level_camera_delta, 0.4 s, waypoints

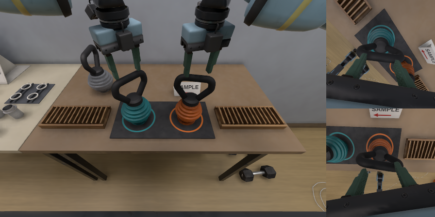R 105 222 337, 1 100 1, 97 -1 25, 63. L -109 222 338, 0 100 0, 78 0 63, 62. Base. Head 0 50. Camera 1252, 0 77 64, 100 0 0

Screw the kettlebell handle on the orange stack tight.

R499500500499391500500 L500520500501396500500 B500500500
